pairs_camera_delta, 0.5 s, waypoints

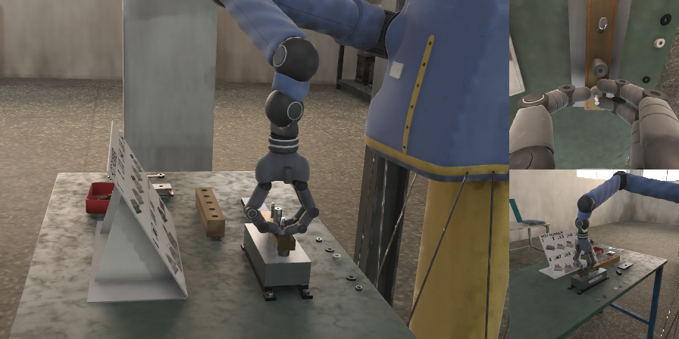R 55 131 1300, -2 96 29, 98 -4 20, 7, tips 0 -16 158, 15 13 160, -15 14 160. Base. Camera 604, 5 -96 -29

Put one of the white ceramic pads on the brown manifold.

position x=+0 y=+1 z=+0 grip=+14 thumb thumb_x=+0 thumb_y=-8 thumb_z=+0 index index_x=+0 index_y=+8 index_z=+0 middle middle_x=+0 middle_y=+8 middle_z=+0 | base forward=+0 left=+0 turn_left=+0.0
